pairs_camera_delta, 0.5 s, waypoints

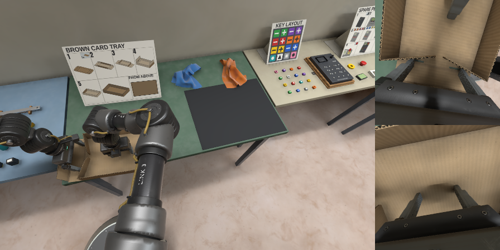R -311 134 837, -4 48 88, 97 -19 15, 80. L -482 144 802, 22 43 88, 17 87 -47, 110. Base. Camera 1606, 4 -48 -88

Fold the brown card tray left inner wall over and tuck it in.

R: position x=+0 y=+3 z=+5 rotation rx=-0.2 ry=-0.1 rz=-0.1 grip=-1 | L: position x=+57 y=-6 z=+13 rotation rx=+1.9 ry=+9.2 rz=-4.9 | base forward=+0 left=+0 turn_left=+0.0
